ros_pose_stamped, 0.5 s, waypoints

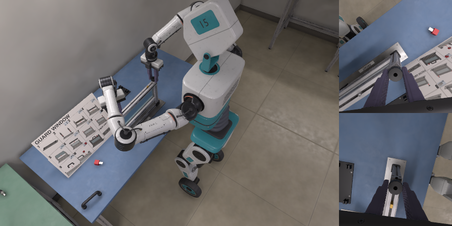R 411 32 1023, 0 0 -100, -100 -3 0, 34. L 414 362 1023, 0 0 -100, 45 89 0, 32. Base. Camera -267 805 2116, 34 -46 -82, -82 -58 -1
right_pose: {position: {x: 0.4111, y: 0.0323, z: 1.0227}, orientation: {x: -0.716, y: 0.698, z: 0.000, w: 0.001}}
right_gripper: {position: 0.0339}
left_pose: {position: {x: 0.4144, y: 0.3621, z: 1.0234}, orientation: {x: 0.232, y: 0.973, z: 0.001, w: 0.001}}
left_gripper: {position: 0.0321}
base: {forward: 0.0000, left: 0.0000, turn_left: 0.000}

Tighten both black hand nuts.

right_pose: {position: {x: 0.4111, y: 0.0323, z: 1.0235}, orientation: {x: -0.783, y: 0.622, z: 0.000, w: 0.001}}
right_gripper: {position: 0.0406}
left_pose: {position: {x: 0.4143, y: 0.3621, z: 1.0241}, orientation: {x: 0.133, y: 0.991, z: 0.001, w: 0.001}}
left_gripper: {position: 0.0471}
base: {forward: 0.0000, left: 0.0000, turn_left: 0.001}
